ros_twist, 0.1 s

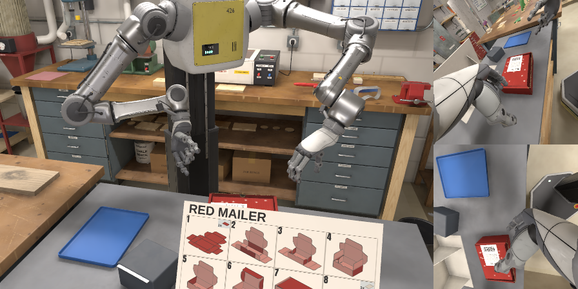R 326 -249 1009, 93 -1 -36, -36 -19 -92, 57, tips 10 1 134, 16 101 135, 7 47 80, -11 44 71. L 591 3 1015, -8 1 -100, 7 100 1, 74, tips 11 -6 134, 25 -96 136, 6 -96 135, -12 -97 131. Base. Camera 1245 -740 1568, -76 49 -43, 54 84 -1

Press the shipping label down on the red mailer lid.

right_twist: {linear: {x: 0.137, y: 0.043, z: -0.022}, angular: {x: 0.23, y: 0.31, z: 0.09}}
right_gripper: {position: 0.050}
right_thumb: {thumb_x: 0.005, thumb_y: 0.036, thumb_z: 0.000}
right_index: {index_x: 0.000, index_y: -0.014, index_z: 0.000}
right_middle: {middle_x: 0.000, middle_y: 0.000, middle_z: 0.000}
right_ring: {ring_x: 0.000, ring_y: 0.000, ring_z: 0.000}
left_twist: {linear: {x: -0.034, y: -0.145, z: -0.041}, angular: {x: 0.25, y: -0.38, z: -0.04}}
left_gripper: {position: 0.062}
left_thumb: {thumb_x: 0.005, thumb_y: -0.033, thumb_z: 0.000}
left_index: {index_x: 0.000, index_y: 0.034, index_z: 0.000}
left_middle: {middle_x: 0.000, middle_y: 0.013, middle_z: 0.000}
left_ring: {ring_x: 0.000, ring_y: 0.013, ring_z: 0.000}
cmd_vel: {linear: {x: 0.000, y: 0.000}, angular: {z: 0.00}}
